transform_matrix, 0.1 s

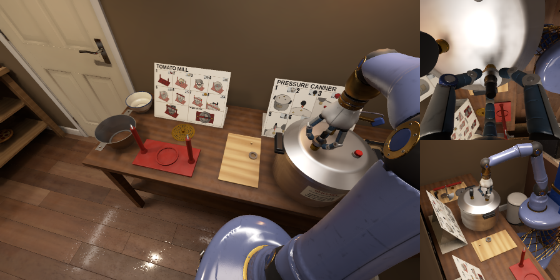R 457 -114 285, 0 1 -100, -77 63 1, 37, tips 0 -25 147, 24 13 146, -24 14 147. Base. Camera 14 168 734, 62 14 -78, 22 -98 0
matrix: -0.632 -0.775 0.002 0.457 -0.775 0.632 0.013 -0.114 -0.012 0.007 -1.000 0.285; gripper: 0.037; thumb: 0.000 -0.025 0.147; index: 0.024 0.013 0.146; middle: -0.024 0.014 0.147
base: 0.000 0.000 0.000

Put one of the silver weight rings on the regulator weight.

matrix: -0.632 -0.775 0.002 0.457 -0.775 0.632 0.013 -0.114 -0.012 0.007 -1.000 0.284; gripper: 0.039; thumb: 0.000 -0.027 0.147; middle: -0.025 0.015 0.147
